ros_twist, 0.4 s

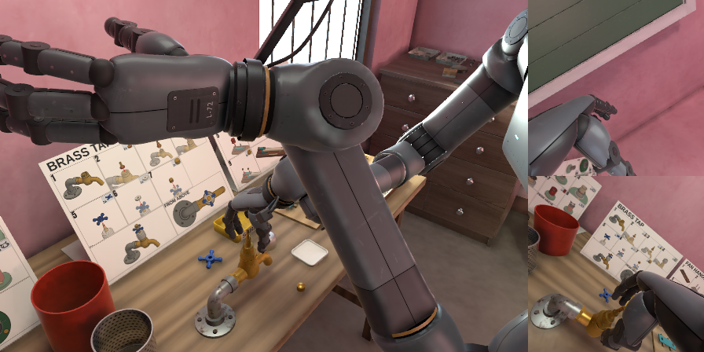R 548 -77 153, 1 0 -100, 86 -52 1, 52, tips 16 12 124, 27 80 125, 6 81 125, -13 40 66. L 622 245 624, 93 -33 17, -33 -94 -2, 96, tips 17 13 122, 29 -106 123, 6 -107 125, -18 -107 121. Base. Camera 408 544 721, 14 -82 -55, -98 -17 0

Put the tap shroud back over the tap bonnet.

right_twist: {linear: {x: -0.006, y: -0.048, z: 0.077}, angular: {x: 0.13, y: -0.12, z: 0.31}}
right_gripper: {position: 0.052}
right_thumb: {thumb_x: 0.000, thumb_y: 0.000, thumb_z: 0.000}
right_index: {index_x: 0.000, index_y: 0.000, index_z: 0.000}
right_middle: {middle_x: 0.000, middle_y: 0.000, middle_z: 0.000}
right_ring: {ring_x: 0.000, ring_y: 0.000, ring_z: 0.000}
left_twist: {linear: {x: 0.000, y: 0.000, z: 0.000}, angular: {x: 0.00, y: 0.00, z: 0.00}}
left_gripper: {position: 0.096}
left_thumb: {thumb_x: 0.000, thumb_y: 0.000, thumb_z: 0.000}
left_index: {index_x: 0.000, index_y: 0.000, index_z: 0.000}
left_middle: {middle_x: 0.000, middle_y: 0.000, middle_z: 0.000}
left_ring: {ring_x: 0.000, ring_y: 0.000, ring_z: 0.000}
cmd_vel: {linear: {x: 0.000, y: 0.000}, angular: {z: 0.000}}
